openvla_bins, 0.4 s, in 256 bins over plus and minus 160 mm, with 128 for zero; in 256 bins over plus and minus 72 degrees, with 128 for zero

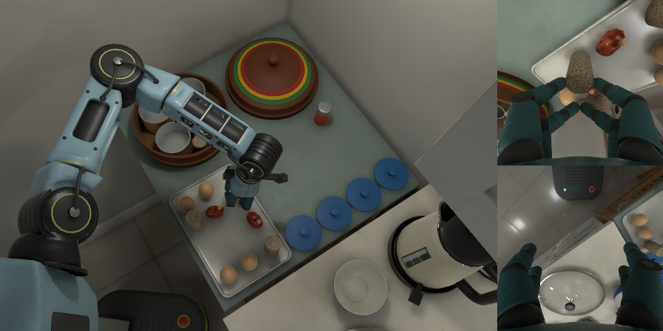R -40 371 712, 0 38 92, 8 -92 38, 112, tips 19 -66 131, 19 66 131, -19 66 131, -19 -66 131. L -32 63 997, -25 37 89, 0 92 -38, 32, tips 18 23 131, 19 -25 131, -19 -8 126, -19 8 126. Base. Camera 1898, 0 -38 -93

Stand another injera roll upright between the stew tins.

128 128 128 128 128 128 255 128 128 128 128 128 128 128 128 128 128 128 128 110 54 114 128 121 112 40 128 128 128 128 128 128 128 128 128 128 128 128 128 128 128
